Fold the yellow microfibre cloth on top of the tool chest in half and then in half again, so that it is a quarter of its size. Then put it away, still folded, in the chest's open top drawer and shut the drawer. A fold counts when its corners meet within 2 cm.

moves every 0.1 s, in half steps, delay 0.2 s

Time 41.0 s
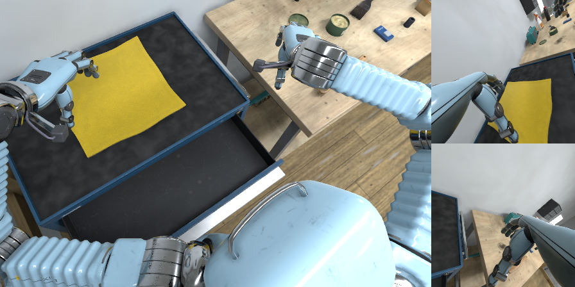C566 R552634366500600500517500598108t516523626i525655627m507655627r489656622l472656603e616606305 L436637337500600500482500402108t516477626i525345627m507345627r489344622l472344603e411646254

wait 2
R500502500e502496499 L500502500e501498496
Re501492498 Le501494489
Re503488497 Le502490487
Re503484497 Le504490486
Re505482494 Le504488484
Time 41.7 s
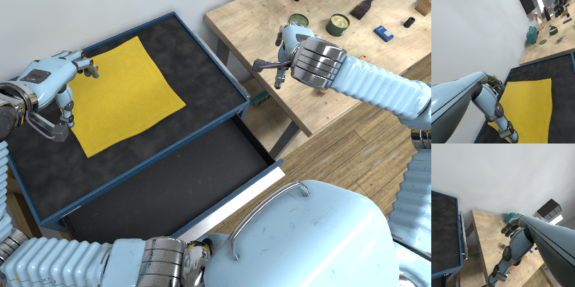C566 R551634366500600500517500598108t516523626i525655627m507655627r489656622l472656603e616605305 L436637337500600500482500402108t516477626i525345627m507345627r489344622l472344603e411646253

Re503484497 Le503488482
R502500499e503484497 L502500499e504488484
Re503484497 Le504488486
Re501488498 L501498498e503492491
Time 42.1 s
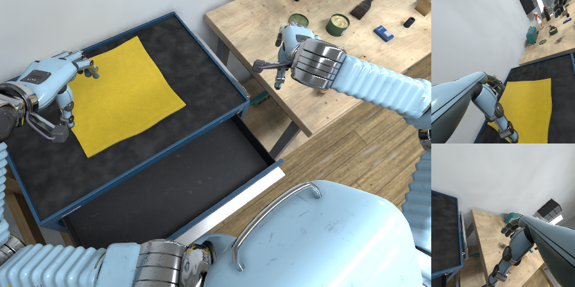C566 R552634366500600500517500598108t516523626i525655627m507655627r489656622l472656603e617601304 L436637337500600500482500402108t516477626i525345627m507345627r489344622l472344603e411643250

R500498500 Le503494495
hold
hold
R501500498
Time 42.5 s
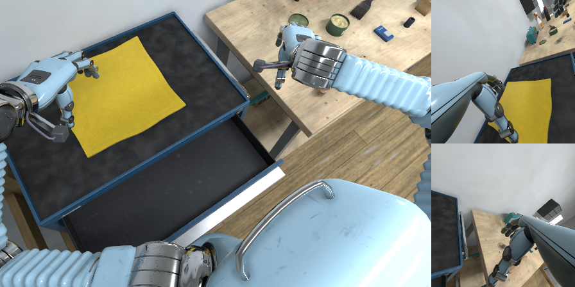C566 R552634366500600500517500598108t516523626i525655627m507655627r489656622l472656603e617598303 L436637336500600500482500402108t516477626i525345627m507345627r489344622l472344603e412641247

hold
hold
R483508499500492500500t500505500i500494500m500494500r500494500l500497503 L496508495502498499500t500495500i500506500m500506500r500506500l500503503
R462518499502484501500t500509502i500488500m500488500r500488500l500491503 L495520491502494499500t500491502i500512500m500512500r500512500l500509503
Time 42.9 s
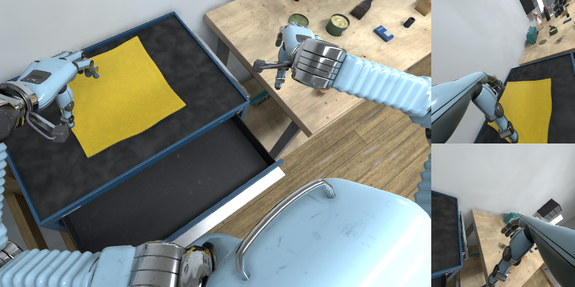C566 R552634366500600500517500598108t516523626i525655627m507655627r489656622l472656603e617598303 L436637336500600500482500402108t516477626i525345627m507345627r489344622l472344603e412641247

R441530497504476501500t500510501i500488500m500488500r500488500 L491532486504490501500t500489501i500512500m500512500r500512500
R426538498504470501500t500510500i500488500m500488500r500488500l500488500 L490542482504488501500t500490500i500512500m500512500r500512500l500512500
R420544497505466503500t500512500i500488500m500488500r500488500l500489499 L490546480504486501500t500488500i500512500m500512500r500512500l500511499
R420544497505464503500i500488500m500488500r500488500l500489499 L490548480506486500500i500512500m500512500r500512500l500511499
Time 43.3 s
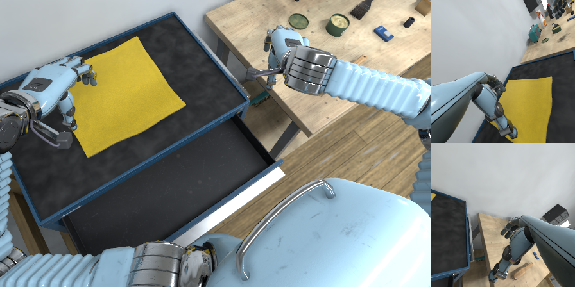C566 R544638366500600501506499600097t516531628i525644627m506644627r489645622l472647607e615600305 L435641335500600502487502401097t516469628i525356627m506356627r489355622l472353607e414646244

R420544497505464503500i500488500m500488500r500488500l500489499 L490546480506486500500i500512500m500512500r500512500l500511499
R418544498505466503500t500505499i500488500m500488500r500488500l500488500 L490544480504486499500t500495499i500512500m500512500r500512500l500512500
R418544498505466503500t500507500i500488500m500488500r500488500l500488500 L490546480504486499500t500493500i500512500m500512500r500512500l500512500
R420544497506466505500t500511500i500495500m500495500r500495500l500495500 L490548482506486500500t500489500i500505500m500505500r500505500l500505500
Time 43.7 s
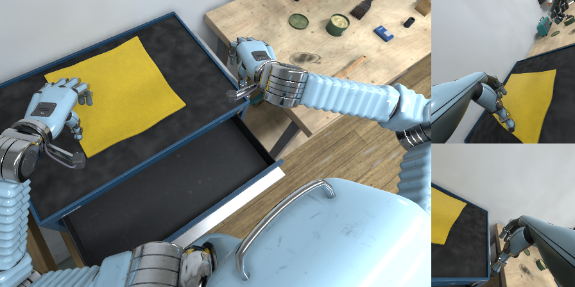C566 R526648365499600504479496598071t516541628i525629627m506629627r489629622l472632606e609607308 L432651331499600506498506400071t516458628i525371627m506371627r489370622l473368606e419656234

R420542497506466505500t500511500i500495500m500495500r500495500l500495500 L492548481506486500500t500489500i500505500m500505500r500505500l500505500
R422542497505466503500t500511499m500496500 L493546483504486501500t500489499m500504500
R428542497505466503500t500511499i500497500r500497500 L493546485502490501500t500489499i500503500r500503500
R437542498506466505500t500504500i500496500m500498500 L495550489502496499500t500496500i500504500m500502500
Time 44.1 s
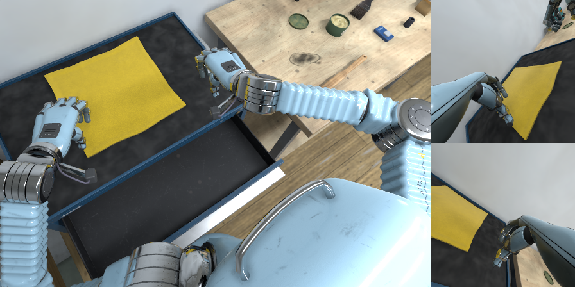C566 R507658365496600507455492589050t516552628i525618627m506619627r489619622l472621606e601614311 L430662327499599511509511401050t516448628i525382627m506381627r489381622l473379606e428666225

R445548498506474505500t500504500i500499500 L496552493t500496500i500501500
R451556498505482503500t500505500i500496500m500498500e467546502 L499550496t500495500i500504500m500502500
R468560499502490501500t500512499i499493499m500496499e476552497 L499542498t500488499i499507499m500504499
R489560499t500501500i500499500m500499500e488546495 L502532499t500499500i500501500m500501500
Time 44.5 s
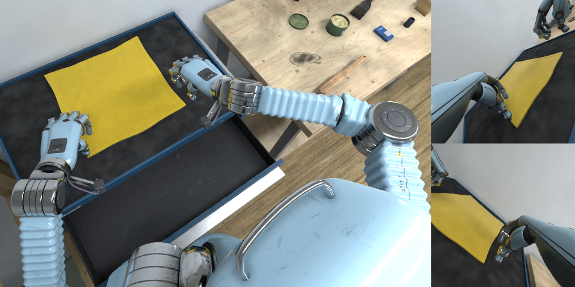C566 R492668365493599508435489575038t516561628i525614627m506615627r489616622l472619606e594621312 L429673325498599512514512402037t516439628i525386627m506385627r489384622l473381606e436672218

R500548500i500504500m500502500 L502522499i500496500m500498500
R502534501 L501516498t500506500
R500516500 L499508498
hold
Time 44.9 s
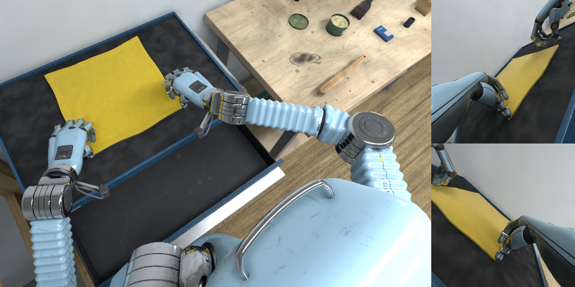C566 R488680364492599509432488572031t516565627i525612627m506614627r489616622l472619606e590630312 L429681324498599512513512402031t516435627i525388627m506386627r489384622l473381606e441675216

hold
hold
R502500499 L500500500
R501504502 L500504500
R501506502 L502506501
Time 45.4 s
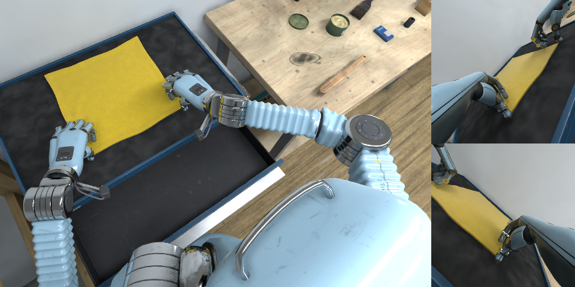C566 R488682364492599509432488572035t516564627i525615627m506615627r489616622l472619606e590632311 L429682324498599512514512402036t516438627i525385627m506385627r489384622l473381606e441675215

R500506500 L501506502
R499506498 L500504500
R500506500 L500504500
R500506500 L500506500
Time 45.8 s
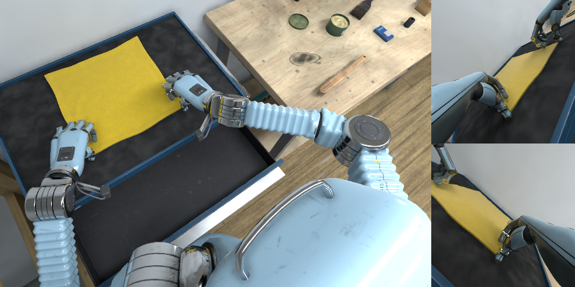C566 R488684365492599509432488572035t516564627i525615627m506615627r489616622l472619606e590632311 L429683325498599512514512402036t516438627i525385627m506385627r489384622l473381606e442676215

R500506500 L500506500
R500506500 L502506499
R502506499t500499499 L502506499
R501506502t500502499i500496500m500496500r500495500l500495500 L501504502t500496499i500504500m500504500r500505500l500505500
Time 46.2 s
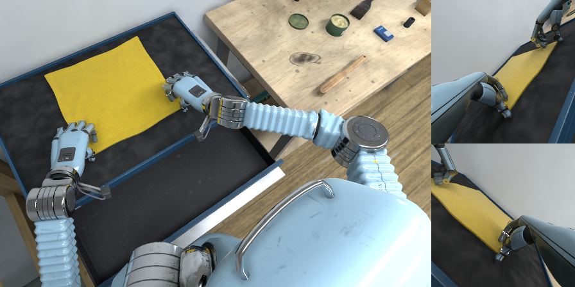C566 R487685365492599509432488572035t516564627i525615627m506615627r489616622l472619606e589633311 L428685325498599512514512402036t516438627i525385627m506385627r489384622l473381606e443676215

Rt500503499 L499504504
R499504502t500505500i500495500m500495500r500495500l500495500 Lt500495499i500505500m500505500r500505500l500505500
R497504505t500505501i500495500m500495500r500495500l500495500 L499502504t500495502i500505500m500505500r500505500l500505500
R497504505t500510500i500495500m500495500r500495500l500495500 L500504506t500495500i500505500m500505500r500505500l500505500
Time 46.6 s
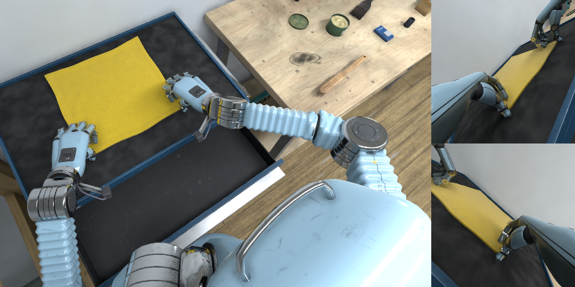C566 R487685365492599509432488572031t516565627i525612627m506612627r489613622l472615606e589633311 L429685325498599512514512402030t516435627i525388627m506388627r489387622l473385606e443676215

R497506505t500506499i500495500m500495500r500495500l500495500 L499506504t500494499i500505500m500505500r500505500l500505500
Rt500504499i500495500m500495500r500495500l500495500 L498510507i500505500m500505500r500505500l500505500
Ri500495500m500495500r500495500l500495500 L497506505i500505500m500505500r500505500l500505500
R499506502i500495500m500495500r500495500l500495500 Li500504500m500505500r500505500l500505500
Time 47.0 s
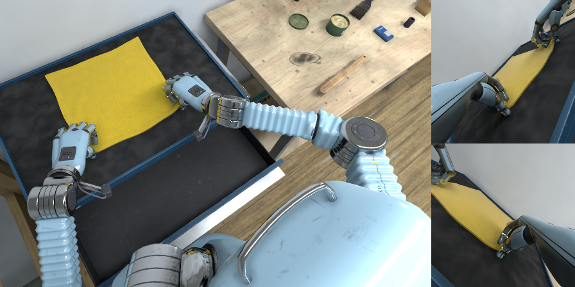C566 R487685365492599509432488572018t516572627i525606627m506607627r489607622l472609606e588633311 L429685326498599512513512402020t516430627i525394627m506394627r489393622l473391606e442676216

Rt500501499i500495500m500495500r500495500l500495500 Li500505500m500505500r500505500l500505500
Rt500504499i500495500m500495500r500495500l500495500 Lt500495499i500504500m500505500r500505500l500505500
R499508502t500506500i500495500m500495500r500495500l501495500 Lt500495500i500504500m500505500r500505500l500505500
Ri500495500m500495500r500495500l501494500 Li500504500m500505500r500505500l500505500
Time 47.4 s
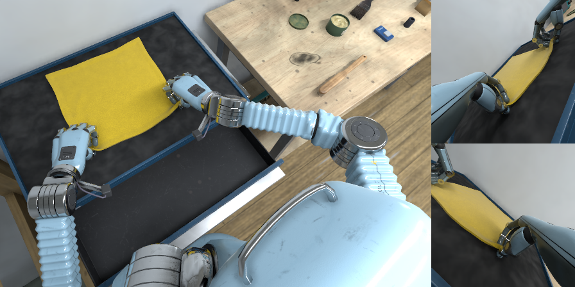C566 R487685366492599509432488572010t516574626i525600627m506600627r489600623l472603606e588633311 L428685326498599512513512402009t516426626i525400627m506400627r489400622l473397606e442676217

Rt501502500i500495500m500495500r500495500l500495500 L499506502i500504500m500505500r500505500l500505500
Rt501503499i500495500m500495500r500495500l500495500 Lt500502500i500505500m500505500r500505500l500505500
Ri500494500m500494500r500496500 Lt500494499i500505500m500505500r500504500
Rt501508498i499497499m500498499 Lt500498500i500505500m500505500
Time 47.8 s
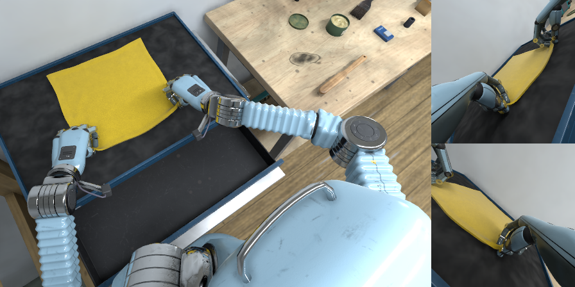C566 R487685366492599509432488572003t516577627i525595628m507596628r489594622l473596606e588633311 L428685326498599512513512402001t516422627i525404627m506405627r489406622l473404606e442677217

Rt501517494i498492497m499495497 Lt501498498i499498499m500497499r500498500l500498500
Rt502525489i496488494m499492496 Lt501486495i498508497m499506498r499500500l500501500
R501508502t503526488i496486494 Lt503474489i496515495m499511497r500501500l500501500
Lt503474489i496517495m499512497
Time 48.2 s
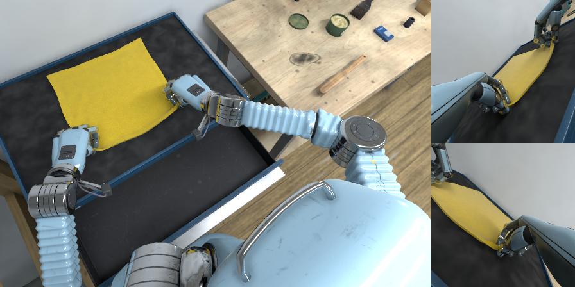C566 R486685366492599509432488572001t516577627i525594628m507596628r489590622l472593606e588633311 L428685326498599513513513402001t516423627i525406628m507406628r489409622l473407606e442677217

Ri498485495
Li499517495
hold
hold
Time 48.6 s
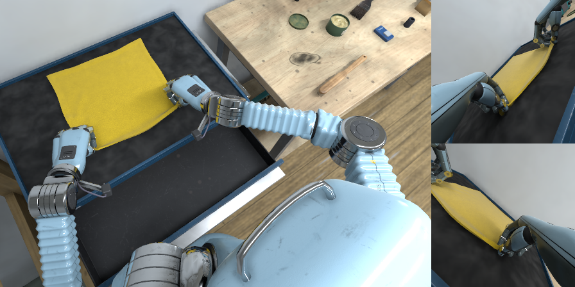C566 R486685366492599509432488572000t515579626i523594627m507596627r489590622l472593606e588633311 L429685326498599513513513402000t514420626i519406627m505408627r489410622l473407606e442677217

hold
hold
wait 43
R502496501 L501496498498500501500
R506484500498500499500 L503482497496502501500
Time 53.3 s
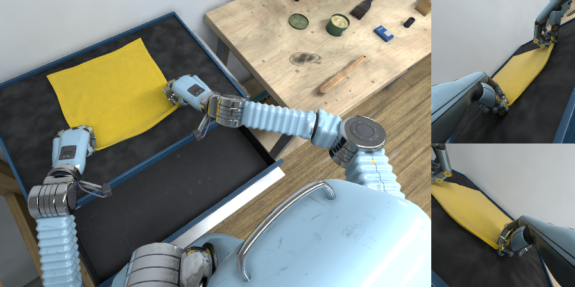C566 R486685366492599509432488572000t515580626i525594627m507596627r489590622l472593606e588633311 L428685326498599513513513402000t514420626i520406627m505408627r489410622l473407606e442677217

R508468498 L505466496496506501500
R510456497499500498500 L506458494496508499500
R510460497497502497500 L504460493498506499500
R508468498 L503468495498504501500
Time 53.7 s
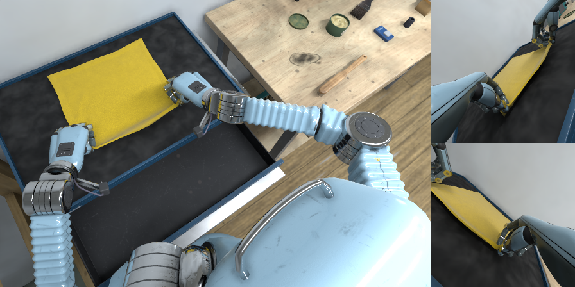C566 R487680365492599508432489572000t515580626i525594627m507596627r489590622l472593606e589630312 L429680326498599510511510401000t514420626i520406627m505408627r489410622l473407606e439674218

R506484500 L501484498
R502494501 L502494499
hold
hold
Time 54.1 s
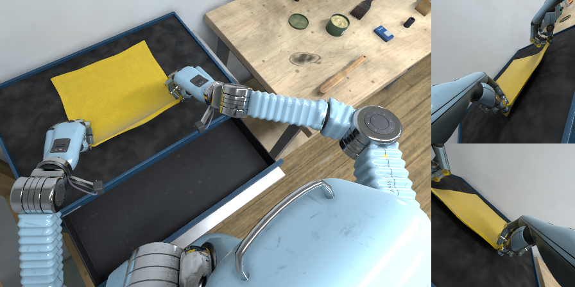C566 R489675365493600507432491573000t515580626i525594627m507596627r489590622l472593606e590625313 L430675325498600509508509401000t514420626i520406627m505408627r489410622l473407606e434670219

hold
R502500499
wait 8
R506480498499500498500 L508482500498504499500
R512458498 L518462503498508499500
R518434499497498497500 L525438505496512501500
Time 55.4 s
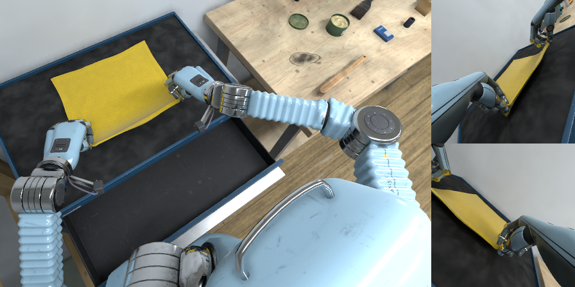C566 R489675365493600507432491573000t515580626i525594627m507596627r489590622l472593606e590625313 L430675325498600509508509401000t514420626i520406627m505408627r489410622l473407606e434670219

R525418499494498495500 L530420503494514500500
R527410498494500495500 L532412503493516498500
R529414498494500495500 L532412501494516500500
R526424496494498495500 L529424499494514500500
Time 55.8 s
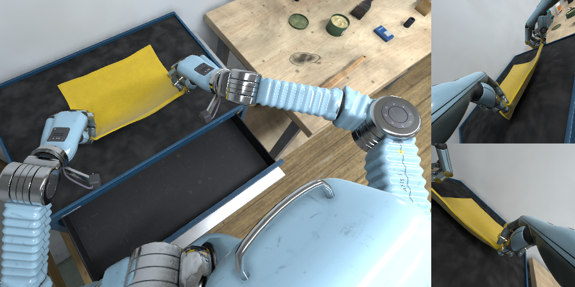C566 R493662365496600505432494573000t515580626i525594627m507596627r489590622l472593606e593614313 L435662325499600505500505400000t514420626i520406627m505408627r489410622l473407606e425662225

R522434497496498495500 L525436501494512500500
R516450499497500497500 L517452501496510499500
R511466501497500497500 L511466501498508499500
R506482500 L506482500
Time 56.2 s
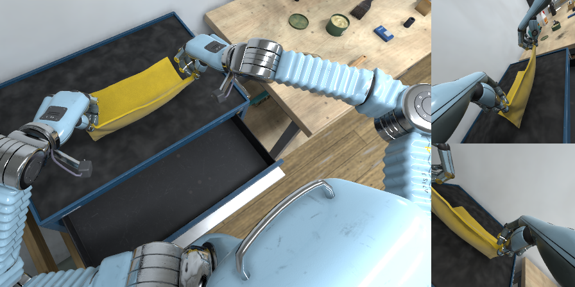C566 R498645364499600502431498573000t515580626i525594627m507596627r489590622l472593606e597602311 L441645326500600501489501401000t514420626i520406627m505408627r489410622l473407606e415649235

R502494499
hold
hold
hold
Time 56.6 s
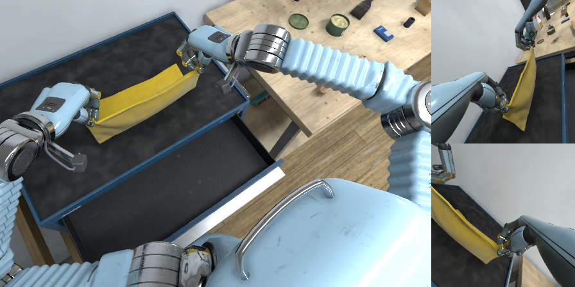C566 R500640364500600500431500573000t515580626i525594627m507596627r489590622l472593606e597599310 L443641326500600500486500401000t514420626i520406627m505408627r489410622l473407606e414645238

hold
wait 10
L501498498
hold
hold
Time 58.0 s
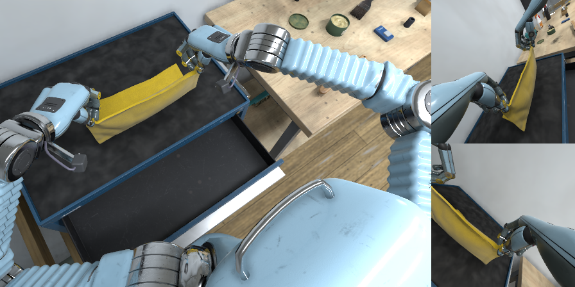C566 R500640364501600500431500573000t515580626i525594627m507596627r489590622l472593606e597599310 L443641326500600500486500401000t514420626i520406627m505408627r489410622l473407606e414645238

hold
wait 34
R506514506501500502500 L505514509500496500500
R510532518503500503500 L508530519501494502500
R507548531506498505500 L507546531501490502500
